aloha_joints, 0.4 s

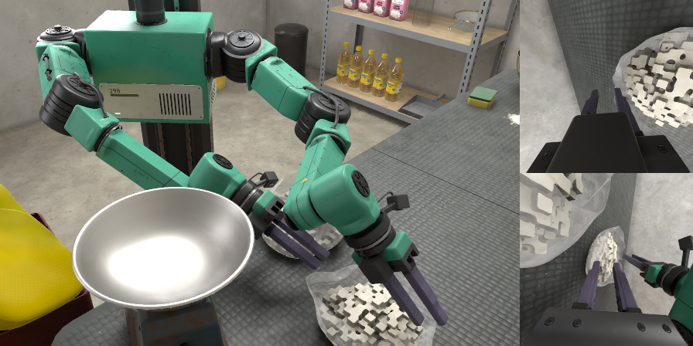R joints 90 -18 -125 60 -1 -9 -150, 487 348 81, 41 80 -44, 30 34 89, 24. L joints 67 47 -63 65 31 -83 -21, 611 501 87, 29 60 -75, -49 -58 -65, 30. Torso joints 604. Camera 1081 264 644, -83 -2 -55, -3 100 1
[1.165, 0.816, -1.095, 1.129, 0.537, -1.456, -0.367, 0.37, 1.569, -0.312, -2.176, 1.041, -0.011, -0.157, -2.611, 0.30, 0.604]

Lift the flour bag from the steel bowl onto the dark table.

[1.265, 0.846, -1.107, 1.207, 0.584, -1.571, -0.397, 0.37, 1.755, -0.190, -2.162, 1.336, 0.065, -0.249, -2.600, 0.30, 0.603]
